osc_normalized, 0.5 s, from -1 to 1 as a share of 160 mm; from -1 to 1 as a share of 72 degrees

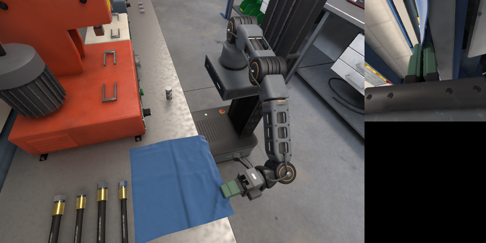R 352 618 12, 99 8 -12, -13 4 -99, 2. Camera 525 728 578, -15 -58 -80, -97 24 1

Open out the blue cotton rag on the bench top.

[-0.010, 0.004, -0.049, -0.024, -0.040, 0.006, 0.64]
